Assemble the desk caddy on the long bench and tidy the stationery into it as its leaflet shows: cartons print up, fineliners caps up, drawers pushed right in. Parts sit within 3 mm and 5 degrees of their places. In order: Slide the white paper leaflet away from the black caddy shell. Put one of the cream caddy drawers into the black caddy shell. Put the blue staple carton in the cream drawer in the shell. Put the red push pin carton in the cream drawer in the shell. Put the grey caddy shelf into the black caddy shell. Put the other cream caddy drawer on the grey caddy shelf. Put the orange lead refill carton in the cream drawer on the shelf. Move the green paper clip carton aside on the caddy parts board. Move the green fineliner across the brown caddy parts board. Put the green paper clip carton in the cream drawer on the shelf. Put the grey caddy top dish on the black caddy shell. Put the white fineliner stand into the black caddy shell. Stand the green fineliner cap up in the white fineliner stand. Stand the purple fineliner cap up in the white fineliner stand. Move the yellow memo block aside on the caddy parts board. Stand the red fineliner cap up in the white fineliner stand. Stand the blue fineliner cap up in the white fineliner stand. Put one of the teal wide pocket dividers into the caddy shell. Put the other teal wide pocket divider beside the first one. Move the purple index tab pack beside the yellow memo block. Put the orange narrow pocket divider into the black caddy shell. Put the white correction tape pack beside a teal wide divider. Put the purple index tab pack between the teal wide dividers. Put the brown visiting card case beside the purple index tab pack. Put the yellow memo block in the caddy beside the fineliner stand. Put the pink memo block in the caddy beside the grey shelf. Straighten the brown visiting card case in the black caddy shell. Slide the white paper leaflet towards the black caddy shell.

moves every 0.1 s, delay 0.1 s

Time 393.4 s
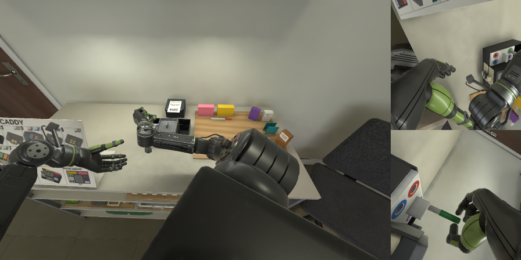C547 R441620390530522593405499531009t518530607i518564608m506543571r490541561l478540556e525614328 L431611326585524547530405496096t515512623i521394624m504394625r487393622l472396602e405583225 E442547

Rr500498503l500500502
Rm500500501r500499503
R500493497
R500483494r500501501e499496505
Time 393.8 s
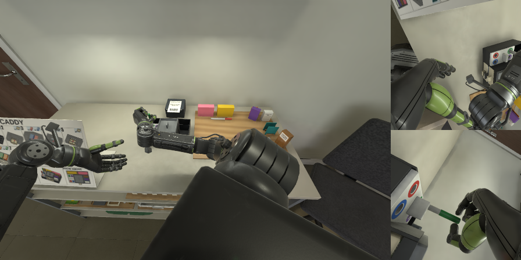C547 R441620390530522593405499531009t517530606i518564608m506543573r490539564l478540558e525614328 L431611326585524547530405496096t515512623i521394624m504394625r487393622l472396602e405583225 E442547

R500475492r500501501l501499501e497494507
R498473492r500501501
R497478493r500501501
R499489496r500500501
